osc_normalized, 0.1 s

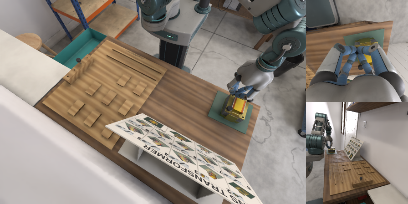R 328 485 102, 1 0 -100, 80 60 1, 11, tips 0 -15 158, 15 0 157, 0 15 157, -15 0 158. Base. Camera 758 335 617, -37 -21 -91, -51 86 1

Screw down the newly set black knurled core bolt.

[0.000, 0.000, 0.000, 0.001, 0.004, -0.350, 0.87, 0.000, 0.000, 0.000, 0.000, 0.000, 0.000, 0.000, 0.000, 0.000, 0.000, 0.000, 0.000, 0.000, 0.000, 0.000]
